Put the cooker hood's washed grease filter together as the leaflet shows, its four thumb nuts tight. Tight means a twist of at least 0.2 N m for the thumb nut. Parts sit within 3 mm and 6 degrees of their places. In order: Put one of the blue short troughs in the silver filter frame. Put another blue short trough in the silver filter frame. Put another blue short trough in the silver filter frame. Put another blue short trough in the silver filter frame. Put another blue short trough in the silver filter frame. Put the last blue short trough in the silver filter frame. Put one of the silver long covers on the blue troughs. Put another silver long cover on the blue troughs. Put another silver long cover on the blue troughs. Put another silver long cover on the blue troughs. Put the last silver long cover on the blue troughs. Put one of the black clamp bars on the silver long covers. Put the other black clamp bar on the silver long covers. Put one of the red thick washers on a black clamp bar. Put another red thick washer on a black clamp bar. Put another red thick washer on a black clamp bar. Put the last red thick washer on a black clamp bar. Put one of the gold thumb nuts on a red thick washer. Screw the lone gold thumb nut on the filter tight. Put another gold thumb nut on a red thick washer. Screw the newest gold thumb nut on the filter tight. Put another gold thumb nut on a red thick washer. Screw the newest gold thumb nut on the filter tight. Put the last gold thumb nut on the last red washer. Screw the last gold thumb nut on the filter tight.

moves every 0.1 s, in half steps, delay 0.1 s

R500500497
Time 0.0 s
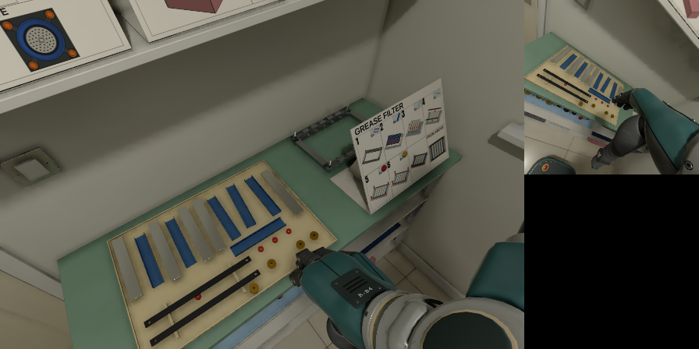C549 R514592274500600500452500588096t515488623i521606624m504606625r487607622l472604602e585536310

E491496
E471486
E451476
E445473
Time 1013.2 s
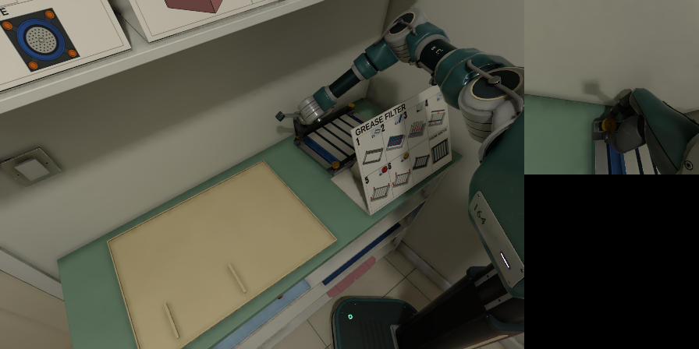C549 R522683462500600500487500599010t512529624i518562625m506545563r489543556l478542551e587579431

R502498498500506500500
R500498498500508500500i504472488
R500498498500512500500
R500498498500512500500
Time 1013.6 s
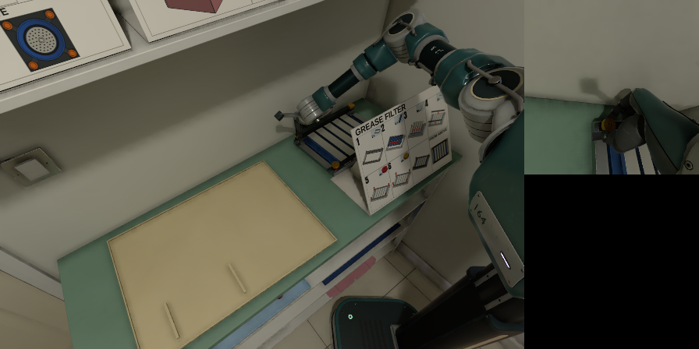C549 R522683462500600500491500600010t516528624i517562625m506545563r489543556l478542551e587579431

Ri504471487
R498500498500506500500
R498500498500506500500
R500498496500506502500i505473488
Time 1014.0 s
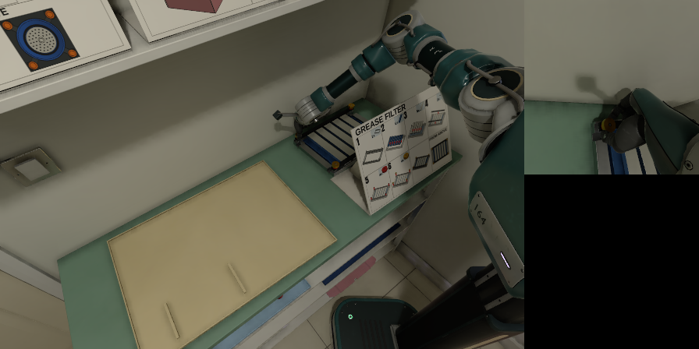C549 R522683462500600500496500600010t517528624i515562625m506545563r489543556l478542551e586579431

R500500496500506502500
hold
Rt511531487i504472487
hold
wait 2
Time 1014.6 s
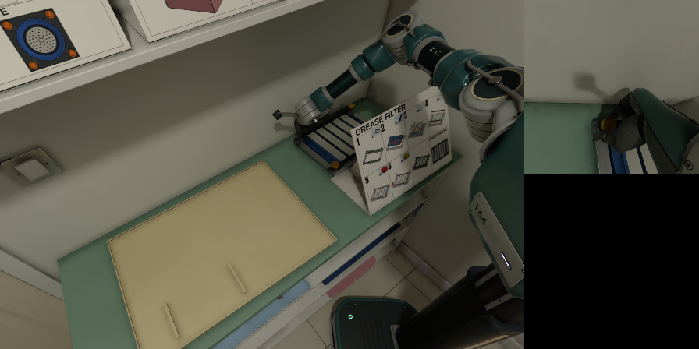C549 R522683462500600500498500600010t517528624i516562625m506545563r489543556l478542551e586580431

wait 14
Rt507521493i502481493
Rt502505499i501495499
Rt500499500i500501500
Rt501499500
Rt502498500i500502500
R502498498t501498500i500502500
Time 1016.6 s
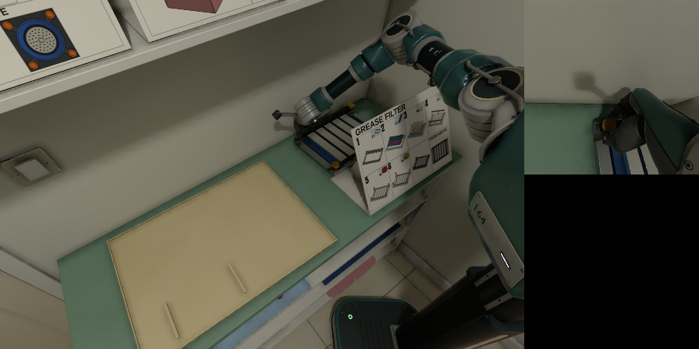C549 R522683462499600500499500600013t515526624i516565626m506545563r489543556l478542551e585580431

Rt501494500i500506500m500500502r500499502l500499501
Rt500495500i500507500m500499507r500498506l500500503
Rt499496500m500498507r500499504l500499503
Rt499499500m500499507r501498504l501498506
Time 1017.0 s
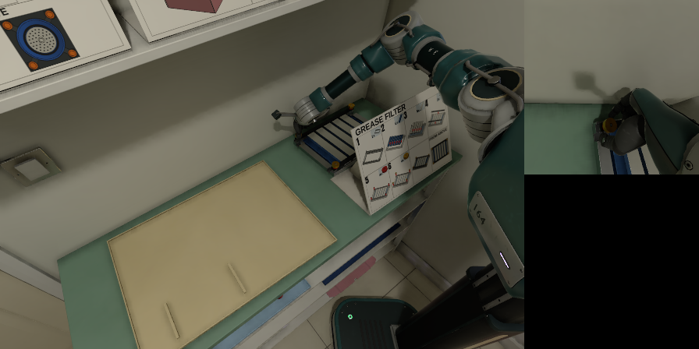C549 R522683462500600500499500600021t516522624i516570626m506544565r490541558l478541552e585580431

R502498498502498500500m500500505r500499505
R502498498502494500500i499500500l501500503
R504498498500490500500m500500502r500501503l501500502
R504498498500488500500r500500502
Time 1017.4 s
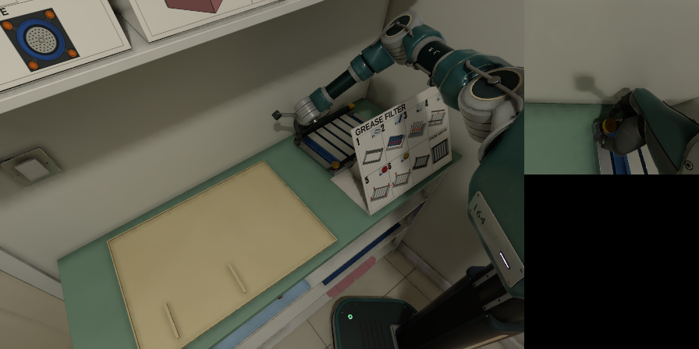C549 R522683462500600500497500600022t516521624i515573626m506543573r490540564l478539558e586580431

R502498498500488500500
Rr500500501l500500501
hold
hold
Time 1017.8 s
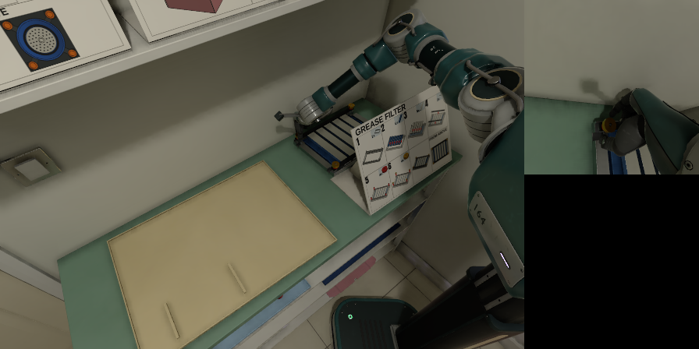C549 R522683462500600500490500599022t516521624i515573626m506543574r490540566l479539559e587579431

R504482496
R508466496500506500500
R524456494500516500500
R540456489500526500500
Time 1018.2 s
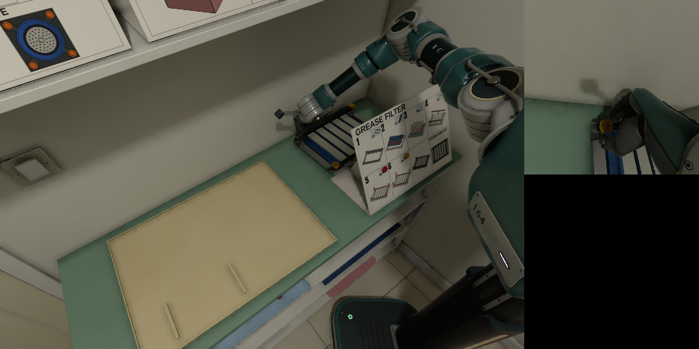C549 R522680462500600500491500600022t516521624i515573626m506543574r490540566l479539560e589577431

R548464487500530500500
R546476487500532500500
R540486489500534500500
R534492489500534500500
